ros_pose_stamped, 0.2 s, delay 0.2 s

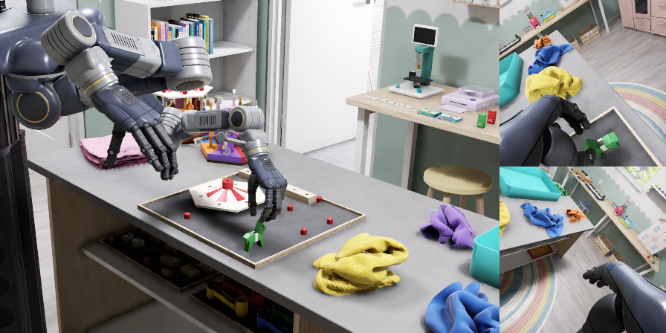R 297 -471 386, 2 0 -100, 94 -34 1, 96, tips 15 -12 123, 21 106 124, 4 106 125, -13 107 122, -28 104 102. L 499 -15 95, -13 -11 -99, -67 75 0, 27, tips 15 -26 124, 24 -68 125, 7 -67 125, -10 -40 66, -22 -39 59. Base. Camera 502 -1612 816, -2 94 -35, 100 3 2
right_pose: {position: {x: 0.2975, y: -0.4706, z: 0.3856}, orientation: {x: 0.819, y: 0.573, z: 0.006, w: 0.005}}
right_gripper: {position: 0.0960}
right_thumb: {thumb_x: 0.0150, thumb_y: -0.0121, thumb_z: 0.1231}
right_index: {index_x: 0.0211, index_y: 0.1057, index_z: 0.1242}
right_middle: {middle_x: 0.0040, middle_y: 0.1063, middle_z: 0.1253}
right_ring: {ring_x: -0.0125, ring_y: 0.1067, ring_z: 0.1216}
right_little: {little_x: -0.0281, little_y: 0.1044, little_z: 0.1022}
left_pose: {position: {x: 0.4991, y: -0.0145, z: 0.0947}, orientation: {x: 0.355, y: -0.931, z: 0.031, w: 0.079}}
left_gripper: {position: 0.0267}
left_thumb: {thumb_x: 0.0148, thumb_y: -0.0258, thumb_z: 0.1245}
left_index: {index_x: 0.0239, index_y: -0.0675, index_z: 0.1251}
left_middle: {middle_x: 0.0066, middle_y: -0.0674, middle_z: 0.1252}
left_ring: {ring_x: -0.0102, ring_y: -0.0401, ring_z: 0.0659}
left_little: {little_x: -0.0217, little_y: -0.0395, little_z: 0.0593}
base: {forward: 0.0000, left: 0.0000, turn_left: 0.000}

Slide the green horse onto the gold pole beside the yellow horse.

right_pose: {position: {x: 0.2976, y: -0.4706, z: 0.3854}, orientation: {x: 0.819, y: 0.573, z: 0.005, w: 0.006}}
right_thumb: {thumb_x: 0.0149, thumb_y: -0.0120, thumb_z: 0.1231}
left_pose: {position: {x: 0.4988, y: -0.0154, z: 0.0533}, orientation: {x: 0.360, y: -0.929, z: 0.031, w: 0.083}}
left_gripper: {position: 0.0174}
left_thumb: {thumb_x: 0.0148, thumb_y: -0.0318, thumb_z: 0.1245}
left_index: {index_x: 0.0239, index_y: -0.0635, index_z: 0.1251}
left_middle: {middle_x: 0.0066, middle_y: -0.0624, middle_z: 0.1252}
left_little: {little_x: -0.0209, little_y: -0.0395, little_z: 0.0589}
base: {forward: 0.0000, left: -0.0001, turn_left: 0.000}
